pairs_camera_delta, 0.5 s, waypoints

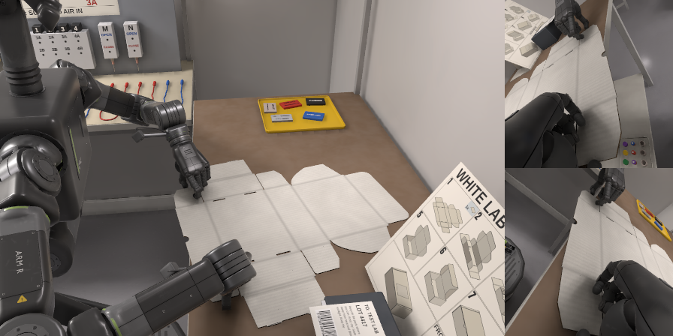R -56 253 920, 1 79 61, -6 -61 79, 31, tips 15 14 108, 16 77 107, 6 44 75, -10 40 66, -21 39 59. L -165 71 1196, 6 87 49, -54 -38 75, 30, tips 16 -15 107, 16 -77 108, 6 -44 74, -10 -40 66, -22 -39 60. Base. Camera 720, -1 -83 -56

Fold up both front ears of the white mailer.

R: position x=-1 y=-6 z=+0 rotation rx=+0.4 ry=-0.2 rz=+0.2 grip=-3 thumb thumb_x=+1 thumb_y=+3 thumb_z=-2 index index_x=+0 index_y=+0 index_z=+0 middle middle_x=+1 middle_y=+0 middle_z=+0 ring ring_x=+0 ring_y=+0 ring_z=-1 little little_x=+0 little_y=+0 little_z=+0 | L: position x=+2 y=-4 z=-5 rotation rx=+1.4 ry=-0.7 rz=+0.3 grip=-1 thumb thumb_x=+0 thumb_y=-1 thumb_z=-1 index index_x=+0 index_y=+0 index_z=+0 middle middle_x=+0 middle_y=+0 middle_z=+0 ring ring_x=+0 ring_y=+0 ring_z=+0 little little_x=+0 little_y=+0 little_z=+0 | base forward=+0 left=+0 turn_left=+0.0
